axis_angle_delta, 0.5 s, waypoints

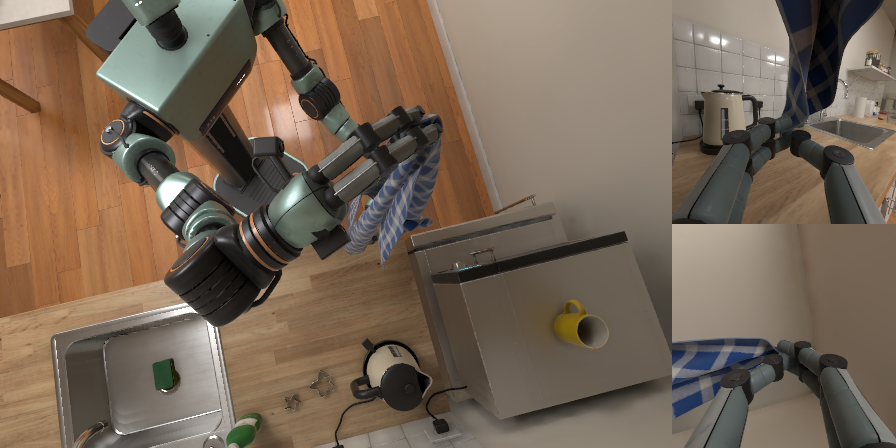R 617 -117 928, 40 87 28, -12 -25 96, 0, tips 0 3 143, 12 1 146, -12 6 147. L 638 -106 177, 16 -97 17, -99 -16 0, 0, tips 0 4 144, 12 0 146, -12 2 145. Camera 627 -266 1225, -9 14 -99, 85 52 0

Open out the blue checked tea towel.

right position: 0.0 0.0 0.0; rotation: 0.07 -0.27 -0.96 0.1; thumb: 0.0 2.7 -2.1; index: 0.0 -2.5 -1.6; middle: 0.0 -2.8 -1.7
left position: 0.0 0.0 0.0; rotation: 0.23 -0.71 0.66 0.4; thumb: 0.0 -3.1 -2.3; index: 0.0 2.5 -1.6; middle: 0.0 2.4 -1.5
